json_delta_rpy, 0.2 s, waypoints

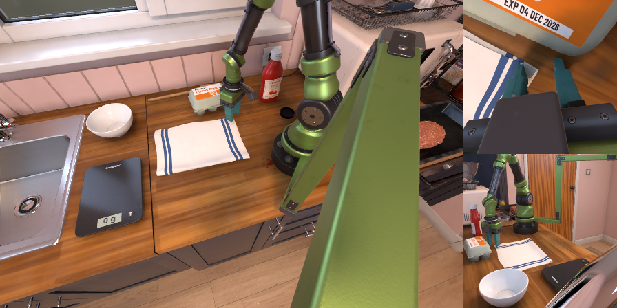R 280 -68 15, 0 0 -100, -8 -100 0, 38. Camera 15 436 537, 28 -51 -81, -88 -47 0

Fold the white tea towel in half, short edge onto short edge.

{"arm": {"position": {"x": 0.4, "y": 1.4, "z": 22.0}, "grip": 0.46}}
